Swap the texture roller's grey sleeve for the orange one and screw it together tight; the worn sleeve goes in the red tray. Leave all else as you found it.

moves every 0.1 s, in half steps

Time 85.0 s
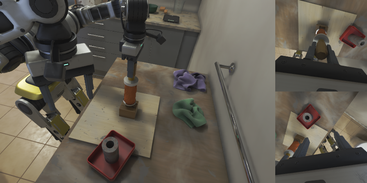C541 R466568318500600500414500449075e401541300 L500583372500600500476500403031e487544441

L500500500500608500500
L500500500500608500500
L500500500500600500500
L500500500500562500500
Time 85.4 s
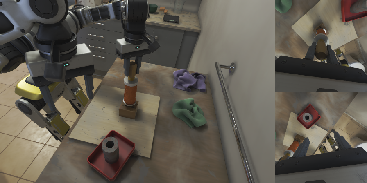C541 R466568318500600500414500449075e401541300 L501583372500600500411500455031e487546441

L500500500500522500500
hold
hold
L500500500500480500514
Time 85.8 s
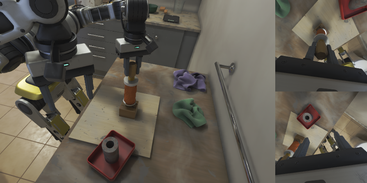C541 R466568318500600500414500449075e401541300 L501583372500600500410500457031e487546441

L500500500500456500500
L500500500500430500500
L500500500500406500500
L500500500500396500500
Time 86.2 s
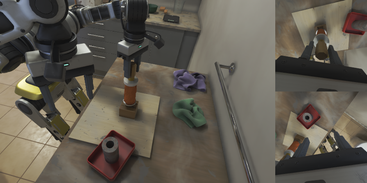C541 R466568318500600500414500449075e401541300 L501583372500600500449500414045e487545441

L500500500500394500500
L500500500500394500500
L500500500500394500500e494486502
L500500500500394500500
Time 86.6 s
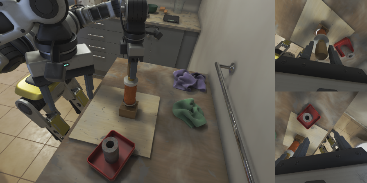C541 R466568318500600500414500449075e401541300 L501583372500600500527500404045e486543442

L500500500500394500500
L500500500500394500500
L500500500500392500500
L500500500500392500500
